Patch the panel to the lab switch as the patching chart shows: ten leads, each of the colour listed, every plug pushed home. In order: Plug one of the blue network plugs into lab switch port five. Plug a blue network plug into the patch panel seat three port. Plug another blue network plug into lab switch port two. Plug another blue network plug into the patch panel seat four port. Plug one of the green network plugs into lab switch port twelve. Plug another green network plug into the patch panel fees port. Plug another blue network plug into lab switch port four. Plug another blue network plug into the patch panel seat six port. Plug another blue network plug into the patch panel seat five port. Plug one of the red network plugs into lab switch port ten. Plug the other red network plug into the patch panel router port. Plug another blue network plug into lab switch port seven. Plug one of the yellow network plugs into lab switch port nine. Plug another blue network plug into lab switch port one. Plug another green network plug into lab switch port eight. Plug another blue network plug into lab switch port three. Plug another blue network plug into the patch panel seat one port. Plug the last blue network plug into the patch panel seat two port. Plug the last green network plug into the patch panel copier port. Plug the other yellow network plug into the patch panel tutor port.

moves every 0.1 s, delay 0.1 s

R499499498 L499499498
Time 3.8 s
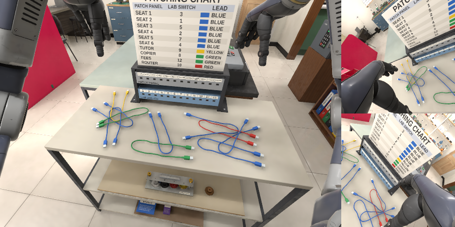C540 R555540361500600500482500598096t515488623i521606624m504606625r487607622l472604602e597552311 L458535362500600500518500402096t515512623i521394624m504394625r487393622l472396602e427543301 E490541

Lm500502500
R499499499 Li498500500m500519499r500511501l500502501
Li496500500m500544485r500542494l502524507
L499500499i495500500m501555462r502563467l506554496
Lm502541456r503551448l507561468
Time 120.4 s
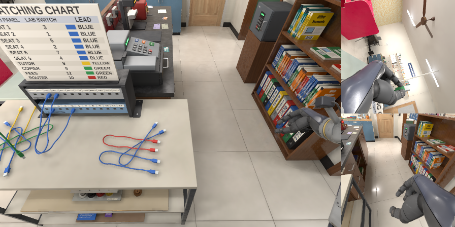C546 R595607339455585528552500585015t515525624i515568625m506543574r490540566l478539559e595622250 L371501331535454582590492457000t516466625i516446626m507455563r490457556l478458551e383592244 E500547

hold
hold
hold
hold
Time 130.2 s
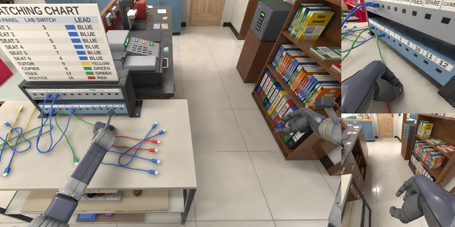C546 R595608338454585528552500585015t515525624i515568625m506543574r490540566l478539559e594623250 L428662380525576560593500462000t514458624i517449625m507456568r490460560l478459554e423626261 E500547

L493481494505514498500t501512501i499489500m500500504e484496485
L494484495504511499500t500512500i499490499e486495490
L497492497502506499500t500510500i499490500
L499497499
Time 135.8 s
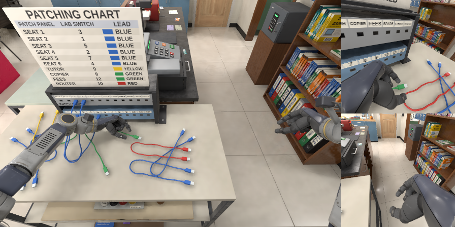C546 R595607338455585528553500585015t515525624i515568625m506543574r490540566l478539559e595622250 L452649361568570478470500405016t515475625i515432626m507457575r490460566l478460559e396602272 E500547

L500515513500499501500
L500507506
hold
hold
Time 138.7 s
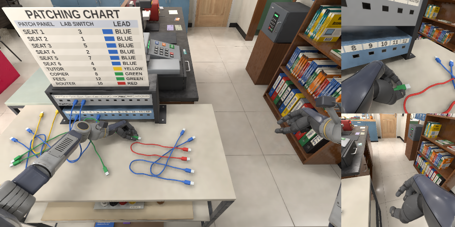C546 R595607338455585528552500585015t515525624i515568625m506543574r490540566l478539559e595622250 L458663366568571483476500403001t516465625i518442626m507457573r490460565l479460558e403607276 E500547

L500495499m500500497r500500497l500500498
L500492499m500500497l500500498
L500490499m500500497r500500497l500499498
L500489499
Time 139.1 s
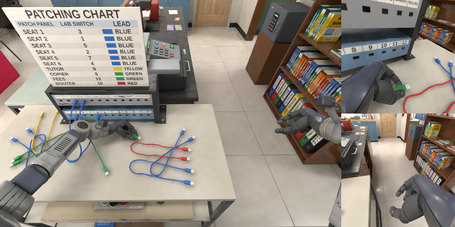C546 R595607338455585528552500585015t515525624i515568625m506543574r490540566l478539559e595622250 L458661366568571483476500403001t515465625i516442626m507457569r490460561l479460555e403607275 E500547

L500489499m500500497r500499497l500499498e495493502
L500493499
L500497499m500500497l500499498
Lr500499498l500499498
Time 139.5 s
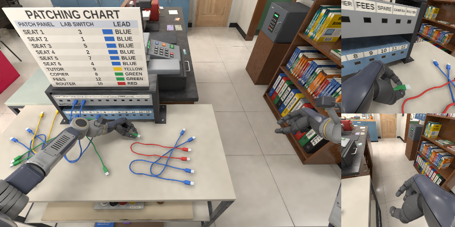C546 R595607338455585528552500585015t515525624i515568625m506543574r490540566l478539559e595622250 L458658366568571483476500403001t515465625i516442626m507456566r490459558l478459553e401605275 E500547

hold
Lm500499498r499499499
L500497498499498500500
L500495498499495500500
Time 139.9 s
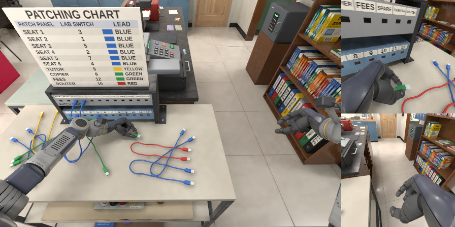C546 R595607338455585528552500585015t515525624i515568625m506543574r490540566l478539559e595622250 L459657366568571483477500403001t515465625i516442626m507456563r490458556l478458551e401605275 E500547

L500492498500490501500
L502489498500486501500
L503488498500483501500
L505490498500483501500
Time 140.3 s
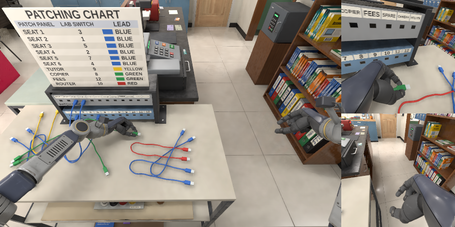C546 R595607338455585528552500585015t515525624i515568625m506543574r490540566l478539559e595622250 L459654366570572495494499400002t515465625i516442626m507455563r490458556l478458551e397604271 E500547

L505491498500484500500
L505491497499485500500e490485501
L506492497499486499500e499502495
L508493498500486499500e512526486
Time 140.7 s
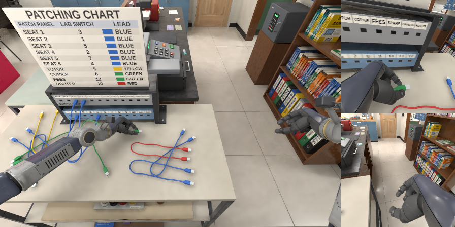C546 R595607338455585528552500585015t515525624i515568625m506543574r490540566l478539559e595622250 L461650366568572510517498401002t515465625i516442626m507455563r490458556l478458551e391597269 E500547

L507494499500485500500e525542480
L506495500499483501500t502482494i503518493r500499500
L506496500499482501500t502479493i503521492
L507496500500482501500t502476491i503524490
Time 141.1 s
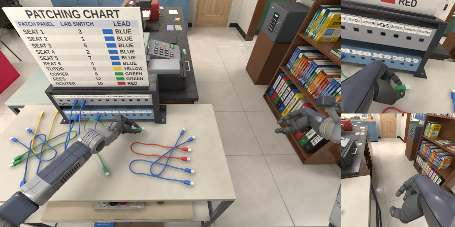C546 R595607338455585528552500585015t515525624i515568625m506543574r490540566l478539559e595622250 L464648366564572526540497408001t515465625i517442626m507455562r490458556l478458551e400612261 E500547

L507495500499482501500t503474489i503527488
L507494500499482501500t504472488i505529486
L507493499499482501500t506469486i505532484
L508493499499482501500i505532484
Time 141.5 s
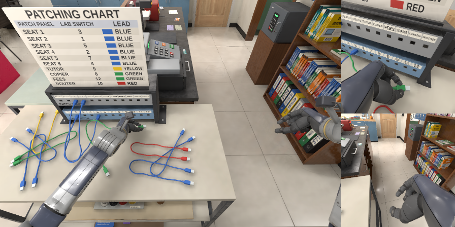C546 R595607338455585528552500585015t515525624i515568625m506543574r490540566l478539559e595622250 L467645367554573541563497422000t512464624i517442626m507455562r490457556l478458551e416624258 E500547

L508493499499482500500e518504514
L508493499500482500500e513500518
L507492499500482500500t507477491i505525490m500499500r500499499
L507492499499482500500t507475490i505526488
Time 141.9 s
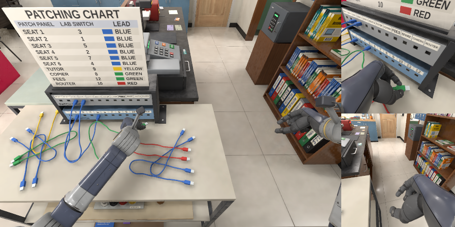C546 R595607338455585528553500585015t515525624i515568625m506543574r490540566l478539559e595622250 L470642368541574553582496442000t512464625i516442626m507455562r490457556l478458551e425627263 E500547

L507493499499482500500t506482494i504519493
L508493499499482500500t504483494i503519493
L509492500499482500500t504484495i502517494
L508495503499482500500
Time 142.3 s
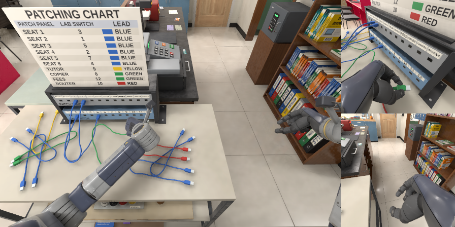C546 R595607338455585528553500585015t515525624i515568625m506543574r490540566l478539559e594622250 L473639368525575562594495467002t513465625i516442627m507455562r490457555l478458551e431624274 E500547

L506500506500482500500
L504508510500483500500
L502514515499483500500
L501515517499486500500e520485523
